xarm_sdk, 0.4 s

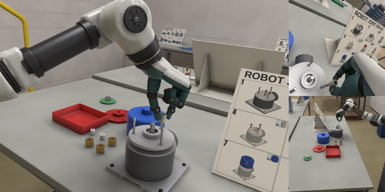R 498 -663 180, 0 0 -100, 86 -51 0, 3, tips 15 33 124, 16 58 125, 6 45 63, -10 43 56, -22 41 51. Base. Camera 79 -900 387, 77 54 -33, 60 -80 8
arm.set_servo_cartesian([497.7, -663.1, 179.6, 179.8, 0.1, 59.5])
arm.set_gripper_position(27)
arm.move_thumb(15.0, 33.3, 124.2)
arm.move_index(15.8, 57.7, 125.3)
arm.move_middle(6.3, 45.0, 63.1)
arm.move_ring(-10.3, 42.7, 56.4)
arm.move_little(-22.2, 41.2, 51.4)
base.move(0.0, 0.0, 0.0)

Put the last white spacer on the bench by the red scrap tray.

arm.set_servo_cartesian([497.3, -663.2, 181.5, 179.8, 0.1, 59.4])
arm.set_gripper_position(1)
arm.move_thumb(16.1, 36.0, 123.3)
arm.move_index(15.9, 54.6, 124.3)
arm.move_middle(6.3, 44.1, 67.1)
arm.move_ring(-10.2, 41.6, 59.4)
arm.move_little(-21.2, 40.2, 53.4)
base.move(0.0, -0.1, 0.0)
